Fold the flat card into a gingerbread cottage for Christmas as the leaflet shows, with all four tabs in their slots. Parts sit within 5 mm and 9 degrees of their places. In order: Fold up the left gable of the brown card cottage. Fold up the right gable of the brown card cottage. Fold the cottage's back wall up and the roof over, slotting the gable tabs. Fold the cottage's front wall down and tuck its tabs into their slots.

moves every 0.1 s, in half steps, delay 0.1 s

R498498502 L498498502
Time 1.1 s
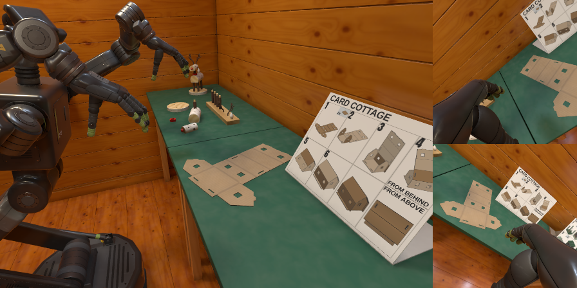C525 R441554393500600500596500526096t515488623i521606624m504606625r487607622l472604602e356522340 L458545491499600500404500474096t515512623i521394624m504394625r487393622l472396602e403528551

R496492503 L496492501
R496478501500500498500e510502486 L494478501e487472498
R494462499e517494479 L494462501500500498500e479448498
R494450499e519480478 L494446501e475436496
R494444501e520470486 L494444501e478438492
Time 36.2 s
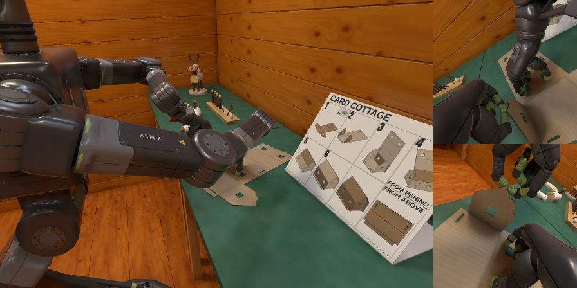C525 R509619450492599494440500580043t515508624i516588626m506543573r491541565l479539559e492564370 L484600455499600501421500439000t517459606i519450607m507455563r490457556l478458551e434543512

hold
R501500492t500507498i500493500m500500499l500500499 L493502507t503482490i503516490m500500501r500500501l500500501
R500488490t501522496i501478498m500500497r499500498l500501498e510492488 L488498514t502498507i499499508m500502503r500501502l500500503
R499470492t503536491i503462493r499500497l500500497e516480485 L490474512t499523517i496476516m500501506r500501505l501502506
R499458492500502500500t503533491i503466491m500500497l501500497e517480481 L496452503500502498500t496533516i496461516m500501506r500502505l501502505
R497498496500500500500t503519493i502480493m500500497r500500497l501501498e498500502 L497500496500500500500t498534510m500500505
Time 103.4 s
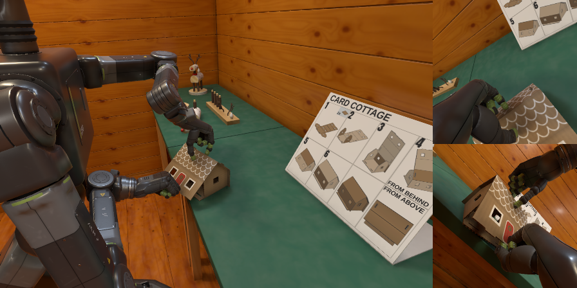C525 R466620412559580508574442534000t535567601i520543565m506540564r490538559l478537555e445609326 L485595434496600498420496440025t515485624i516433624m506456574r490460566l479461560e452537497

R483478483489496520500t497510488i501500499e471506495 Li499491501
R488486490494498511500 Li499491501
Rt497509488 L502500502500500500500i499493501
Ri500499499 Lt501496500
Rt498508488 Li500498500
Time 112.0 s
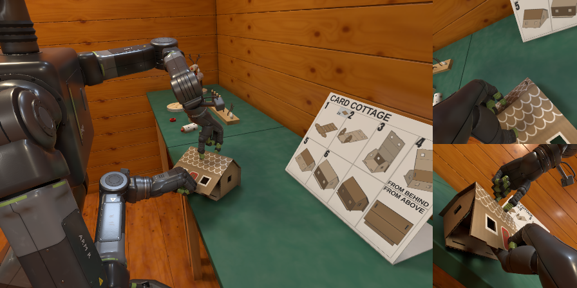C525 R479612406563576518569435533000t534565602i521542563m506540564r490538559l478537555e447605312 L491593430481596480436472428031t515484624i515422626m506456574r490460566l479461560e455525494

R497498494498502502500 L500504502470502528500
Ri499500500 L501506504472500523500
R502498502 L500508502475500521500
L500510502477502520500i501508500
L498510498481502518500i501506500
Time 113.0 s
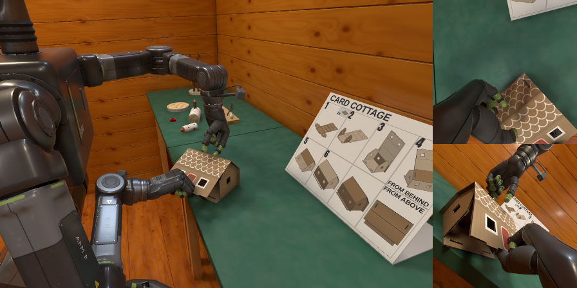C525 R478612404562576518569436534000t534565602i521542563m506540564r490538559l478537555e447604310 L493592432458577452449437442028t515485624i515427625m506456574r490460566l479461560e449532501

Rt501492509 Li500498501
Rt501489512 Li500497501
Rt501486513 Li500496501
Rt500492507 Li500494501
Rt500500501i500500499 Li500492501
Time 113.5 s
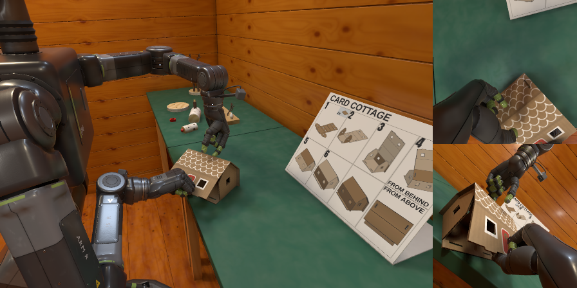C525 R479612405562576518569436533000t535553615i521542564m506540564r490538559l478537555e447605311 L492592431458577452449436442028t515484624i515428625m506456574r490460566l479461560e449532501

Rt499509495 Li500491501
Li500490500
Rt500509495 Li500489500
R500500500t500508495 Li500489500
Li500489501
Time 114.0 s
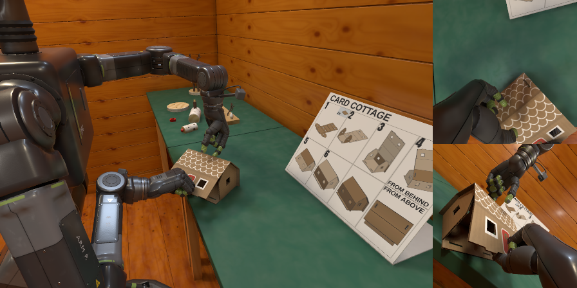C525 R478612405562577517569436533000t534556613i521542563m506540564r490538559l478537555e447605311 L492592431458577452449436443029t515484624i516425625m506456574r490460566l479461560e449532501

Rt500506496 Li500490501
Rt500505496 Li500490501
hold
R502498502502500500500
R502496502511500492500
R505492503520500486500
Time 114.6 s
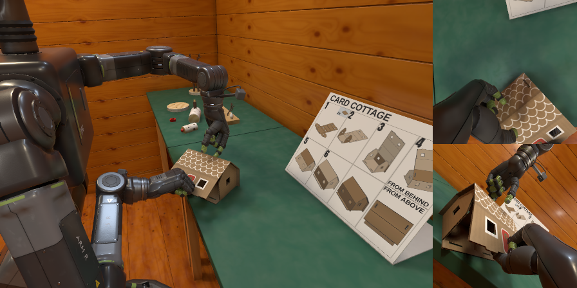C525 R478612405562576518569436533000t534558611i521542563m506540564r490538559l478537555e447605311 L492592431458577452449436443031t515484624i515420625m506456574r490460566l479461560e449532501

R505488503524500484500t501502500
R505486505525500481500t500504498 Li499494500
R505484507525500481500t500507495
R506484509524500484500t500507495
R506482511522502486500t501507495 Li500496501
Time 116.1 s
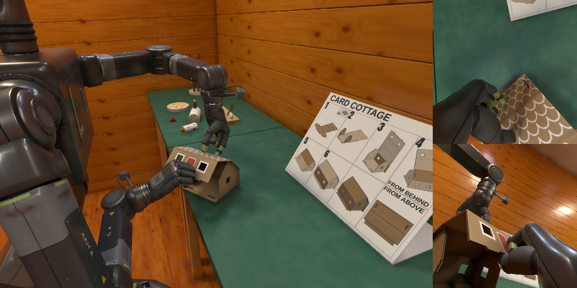C525 R482599411582537545543410497000t534559609i521543561m506540564r490538559l478537555e449605312 L493592431458578453449437442031t515485624i515421625m506456574r490460566l479461560e449532501

Rt500506496 Li501502501
hold
Rt500506495
hold
R503498504502500500500 Li500501500
R506500509508500497500
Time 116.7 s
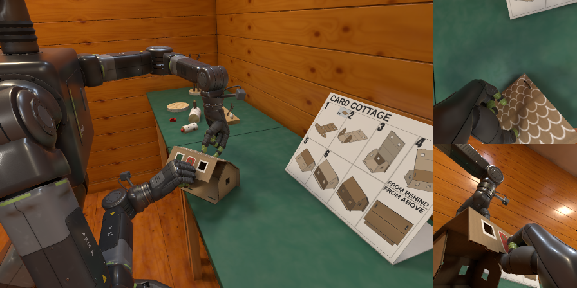C525 R482599411582536545542409496000t534559609i521543561m506540564r490538559l478537555e449604312 L492593431458577452449436442031t515485624i516422626m506456574r490460566l479461560e449532501

R505502507506500497500
R498504498495500505500
R490504488482500513500
R487504484475500521500
R487504484473500521500 Li500499500
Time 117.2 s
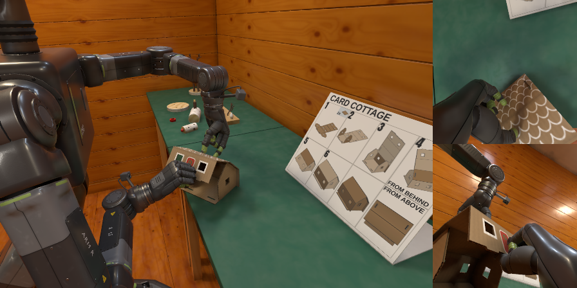C525 R482600410581540544544410499000t534559609i521543561m506540564r490538559l478537555e449604312 L492593431458577452449436443030t515485624i515423625m506456574r490460566l479461560e449532501

R487504484475500521500
R485506482477500518500
R487504482478500516500 Li500498500
R487504482482500513500
R487506482489500508500
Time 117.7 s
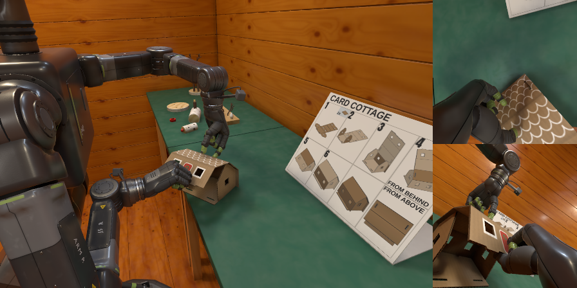C525 R478603405572561533559421518000t534560609i521543562m506540564r490538559l478537555e445604308 L492593431457577452449436443030t515485624i515424625m506456574r490460566l479461560e449532501

R489506486e500496490
R494504491498500502500
Rt500499502
Rt500500501
Rt499500500 Li500501500
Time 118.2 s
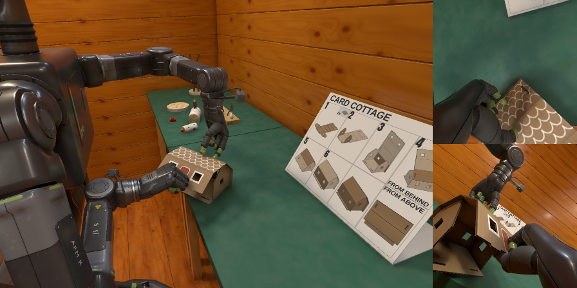C525 R476604402569566529562425523000t535561609i521542562m506540564r490538559l478537555e445604306 L492593430457576452449435443031t515485624i515421625m506456574r490460566l479461560e449533501

R501498504500502500500t499502498 L498494500502502498500
R501498508500506498500t499500498 L498486502507504493500
R503496516497510496500 L501480504512506488500
R506496523495514497500 L501478506515510483500
R507496531495518495500 L499480506517512483500
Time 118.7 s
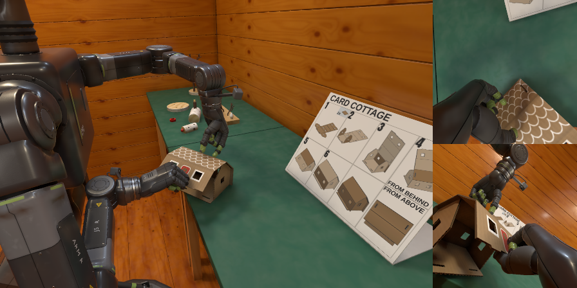C525 R477604405572565525562424520000t534559609i521542562m506540564r490538559l478537555e443607313 L492591431460582458443442442031t515485624i515422625m506456574r490460566l479461560e449529501

R508500533495520495500 L499486506519512482500
R506504533495520495500t500503501 L501494506517510483500e503478495
R505506528495518495500t500505500 L501500504516508485500
R506506521495514495500t500507498 L500506502510508488500
R504508511498508498500t500507496 L500512500505504495500
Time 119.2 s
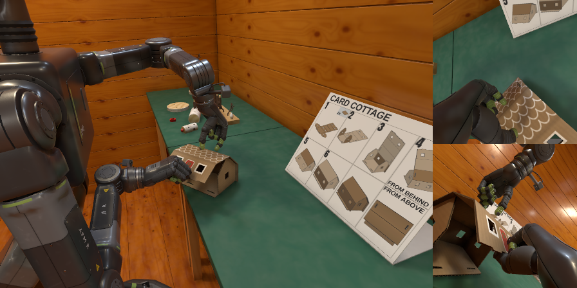C525 R479604412578562510561422514000t534560610i521542563m506540564r490538559l478537555e439610327 L492589434469591474431460440031t515485624i515422625m506456574r490460566l479461560e450525499

R501506506t500505495 L500514500
R500504502500502500500t500501498 L500516498
L499514496
L497514496i500499501
Rt500497504
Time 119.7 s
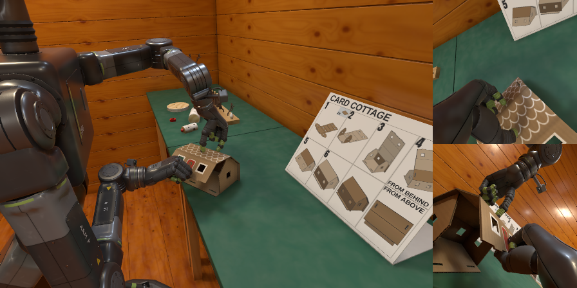C525 R479606413579561506561421512000t534562608i521542562m506540564r490538559l478537555e438611330 L493591434472593477429464440030t515485624i515422625m506456574r490460566l479461560e450526499

Rt500497503 L495512495
Rt500497501 Li501500500
Rt500497500
Rt500496500 Li501501500
Rt500501500 Li501501500
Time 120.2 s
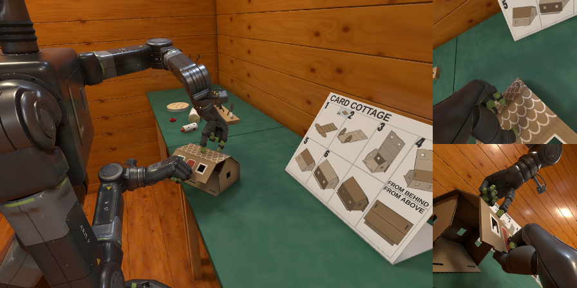C525 R479606413579562506561421512000t534558610i521542563m506540564r490538559l478537555e438611330 L493592434473593477429464440031t515485624i514421625m506456574r490460566l479461560e450526499

Rt500502501 L502498498500500500500
Li502501501
hold
Rt500502499 Li500501500
Rt500503497
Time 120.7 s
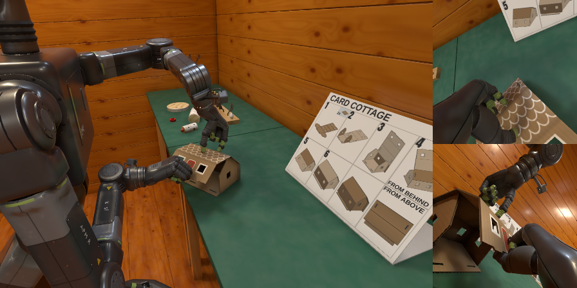C525 R479606413579562506561421512000t535558612i521542563m506540564r490538559l478537555e438611330 L493592434473594477428465440031t515485624i516421626m506456574r490460566l479461560e451526499

Rt500501498
Rt500498499 L497504496
R500498498 L493510495499500504500
R499500496t500497499 L493512493
Rt500500498 Li500501500
Rt500503497
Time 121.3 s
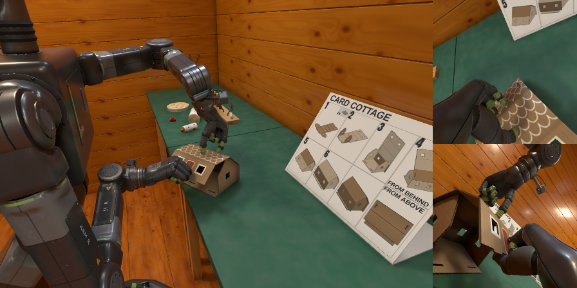C525 R479606413579562506561421512000t534557610i521542563m506540564r490538559l478537555e438611330 L493592434472593477429464440031t515485624i515422625m506456574r490460566l479461560e451526499

R502498500t500504499
Rt500505500
Rt500507498
Rt501489508
Rt501478512
R502500500500500500500t500467513 L495508497
Rt500481507 Li500501501
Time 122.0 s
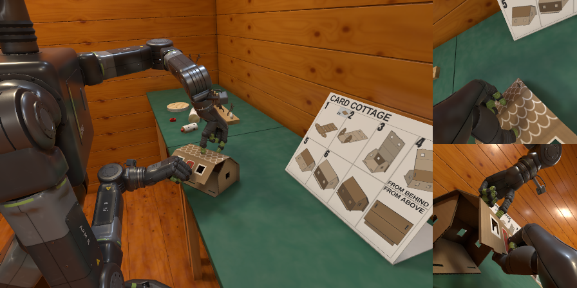C525 R479606413579561506561421512000t535551616i521542563m506540564r490538559l478537555e438611330 L493592434473593477429464439031t515485624i515422625m506456574r490460566l479461560e451526499

Rt500498502
Rt500509499
Rt500510498
hold
Rt500503499 Li501501500
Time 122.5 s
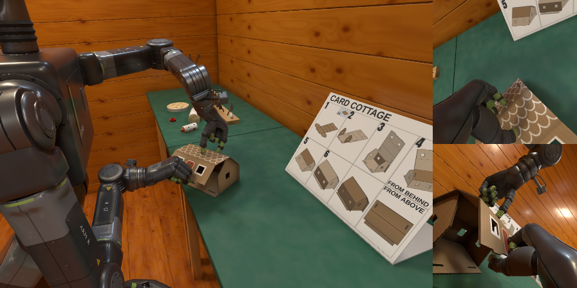C525 R479606413579561506560421512000t535539622i521542563m506540564r490538559l478537555e438611330 L493592434473593477429464440031t515485624i515422626m506456574r490460566l479461560e451526499

Rt500502500
Rt500501500
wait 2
R494504491
R489512484
R484518476
R481522471498498500500
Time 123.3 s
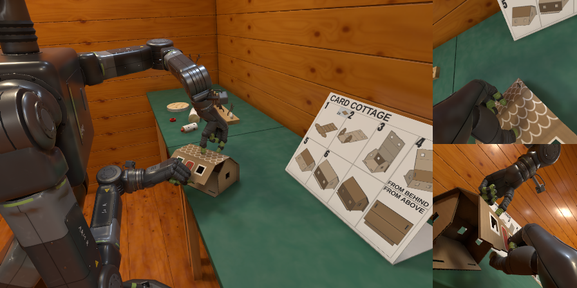C525 R478607412579562506561421512000t535543621i521542563m506540564r490538559l478537555e437611328 L493592434473593477429464439030t515485624i515422625m506456574r490460566l479461560e451526499

R484516478497486507500 L492500501498494502500i501500501
R492508487496472511500 L487496508500488500500
R497504492495466515500 L486494513504484497500
R497502494495464515500t500501500e541476442 L486496515505484495500i499500499
R497502492495464515500 L491500508509488492500
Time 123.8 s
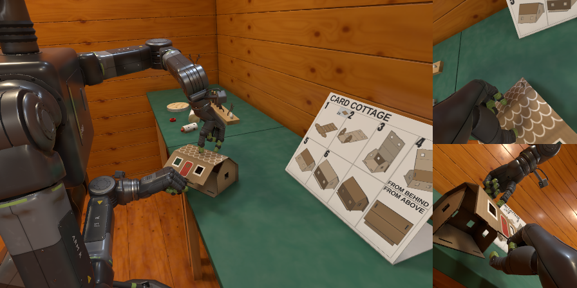C525 R474611407572567516563426525000t535543621i521542563m506540564r490538559l478537555e439608316 L491592435475594476433465434031t515485624i516422626m506456574r490460566l479461560e450526500

R497502492495464515500 L494502501512496490500
R497502492495464517500 L497502494516500485500
R497502494495466515500 L495504495517500483500
R497502494495466515500e551454453 L495508493519500482500t501500500
R499504494495464515500 L495510493518500485500
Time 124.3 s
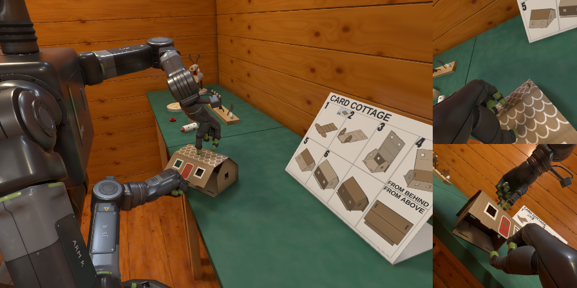C525 R473613406553578533560437549000t535543621i521542563m506540564r490538559l478537555e450600301 L490593436487598486434481428030t514484624i515422625m506456574r490460566l479461560e452525497

R499504494495464517500 L495510495514500487500
R499504496496468515500 L495510497510500490500
R500500498498480511500 Lt501501500
R500500498499492504500
hold
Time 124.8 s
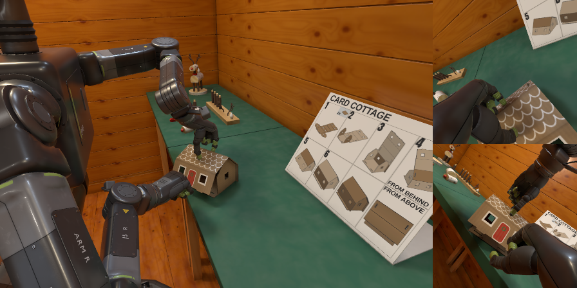C525 R472614405532585542551447568000t535544621i521542563m506540564r490538559l478537555e462587291 L489595435497600497432496426030t515484624i515422625m506456574r490460566l479461560e456526492

hold
R500498502
Lt500501500
Rt500516493
hold
Rt500514494
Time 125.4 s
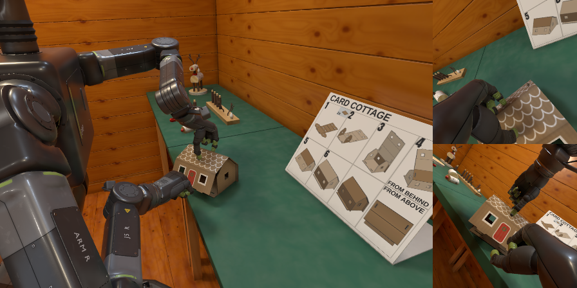C525 R472614405532585542551447568000t535551618i521542563m506540564r490538559l478537555e462587291 L489595435497600497432496426031t515485624i515422625m506456574r490460566l479461560e456526492

Rt499508496
Rt499506496
hold
Rt499505496
Rt499505496
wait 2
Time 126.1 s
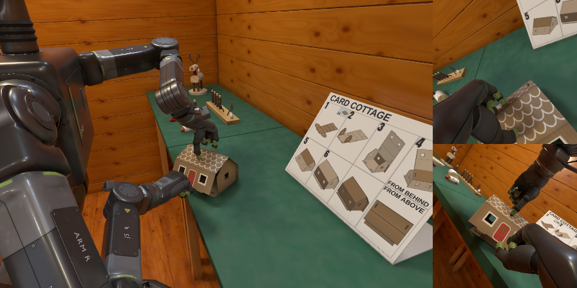C525 R472614405532585542551447568000t535563611i521543562m506540564r490538559l478537555e462587291 L489595435497600497432496426031t515485624i515422625m506456574r490460566l479461560e456526492

Rt500503498
hold
R498500502
R499500504
Rt499503498
hold
R498498500 Lt499500500
R500500502 L498500500502500500500
R506514513495498505500 L496504499504500497500t499500501
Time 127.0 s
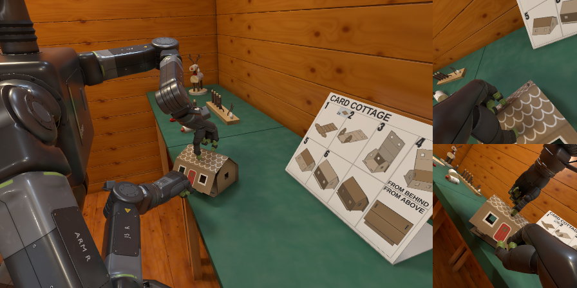C525 R471614406532585542551447568000t535564610i521543562m506540564r490538559l478537555e462587292 L489595435497600497432496426031t515485624i515422625m506456574r490460566l479461560e456526492

R514526524489498508500 L495506497507498493500
R521524529491498506500 L496508499507498493500
R526514530e526504532 L496510503506500497500
R528508532 L499510504e503500495
R528504532 L498510502502500500500t500501500e503498495
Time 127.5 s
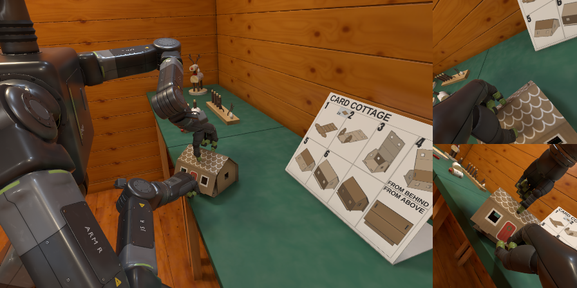C525 R476619411528588538552453571000t535564610i521543562m506540564r490538559l478537555e467589298 L489596435502600502433502426031t514484625i515421625m506456574r490460566l479461560e458526490

R526504530
R521506529 Lt500501499
R519506525t499504496
R516504520t499503497 Li501501501
R511500514t499502497 L498504500500500500500i501502501
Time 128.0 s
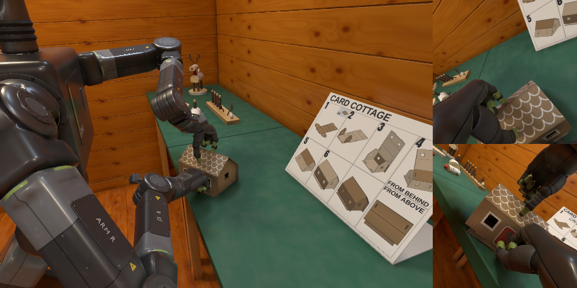C525 R482621419528588538552453571000t535564610i521542562m506540564r490538559l478537555e471590305 L489597436502600503433504426032t515485624i515421625m506456574r490460566l479461560e458526489

R508498511
R503498508t499501498 L498508500503500495500t500499500
R503498506t499504496 L496512501509500492500
Rt499506495 L495514497511500492500i500504500
Rt499507494 L495514497511500492500
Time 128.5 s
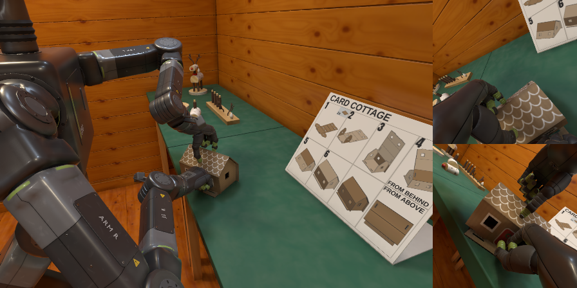C525 R484621421528588538552453571000t535564608i521542562m506540563r490538559l478537555e471590307 L489597436506600507433509426032t515485624i515420626m506456574r490460566l479461560e460526487

R500496502 L496516499510500490500
R500496500t498508494 L496518499510500490500i501505500
Rt498508493 Lt501501501i501506500
R500500500 L496512499502500500500
Lt502501501i501507500
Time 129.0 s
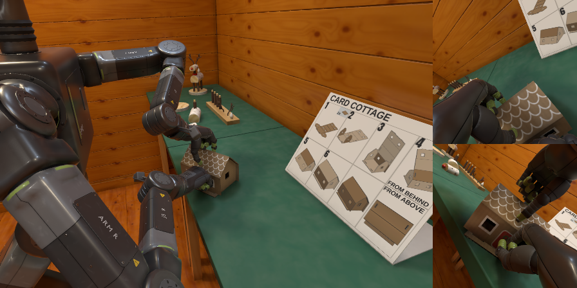C525 R484621421528588538552453571000t534566605i521542562m506540564r490538559l478537555e472590307 L489599436515597517435522427032t514484624i515419626m506456574r490460566l479461560e463528482

Rt498506494 Li501508499
hold
Li501509499
R498498498t499505495 L498508500t502505500i501504500
R489494486t499505495 L498492500t502512500i501498501e502478498
R480492469 L496474501t502520499i501490501e502450489
R496486456t500501501 L496450501t500520499i500481500e497436494
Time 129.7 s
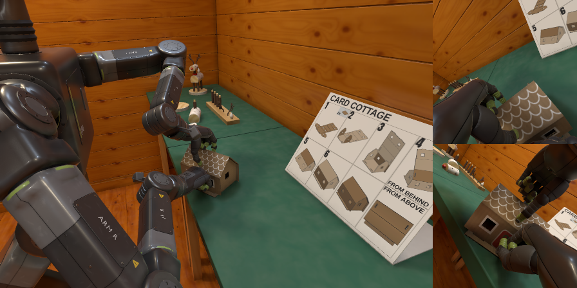C525 R483621420528588538552453571000t534568602i520543562m506540564r490538559l478537555e471590306 L489598436514598516435522427037t516489625i516419625m506456574r490460566l479461560e463527481

R520482450t500500503 L495434505500502500500t499517498i500480498
R543478444498502500500e513448445 L491432518497508505500i500485497e468424528
R555476442498506502500t500501502e515440445 L488438535493514509500i500493498e448426554
R562474449496512503500 L480452550490520512500e427446580
R565474456495516505500 L472466562488524514500e408472599
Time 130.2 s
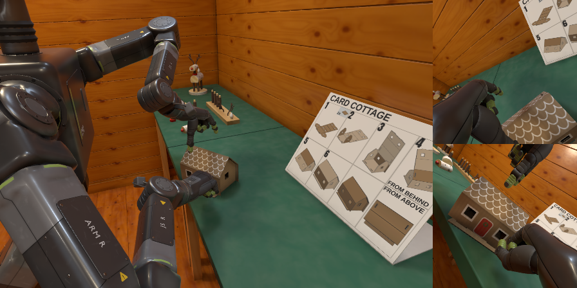C525 R490616406528588537553453570000t535566606i520542562m506540564r490538559l478537555e472580292 L487583439512598514430519431072t515512623i516395624m506456574r490460566l479461560e457509487

R566472460495516505500t499502500 L471470568488526514500
R564472460494516503500 L473470566488524514500
R555476466496514503500 L477472553490522512500e394512577
R542480474496510503500 L481478540492518510500e412516556
R524488486 L488486522497510505500e450510529
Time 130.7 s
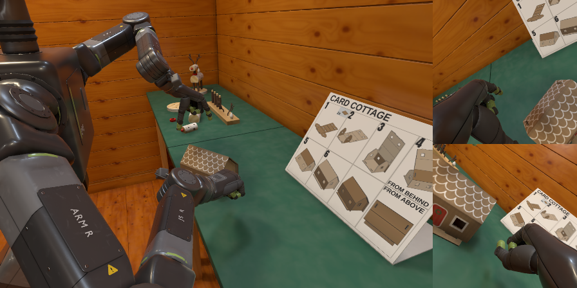C525 R508609394529591529565459564000t535564609i521543562m506540564r490538559l478537555e476568285 L479575456501600501415501448072t515513623i516395624m506456574r490460566l479461560e425507514

R507496495500502500500 L497494507500504502500
hold
hold
R500498500 L498500500
hold
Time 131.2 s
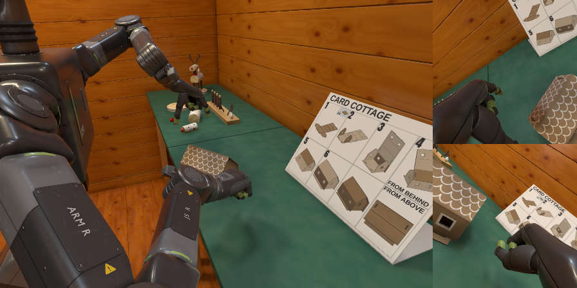C525 R510608393530591528566459563000t535564609i521543562m506540564r490538559l478537555e476567285 L478573457499600500413499451072t515513623i516395624m506456574r490460566l479461560e423507515

Rt499502499
Rt499500500i500497504m500500501
Rt498486510i499491525m500497512r500498505l500499501
Rt490456518i501512554m499513543r499500531l502495514
Rt489441514i503551561m499548558r498525557l500509543
Rt487451506i504564542m499559546r497562556l495545552
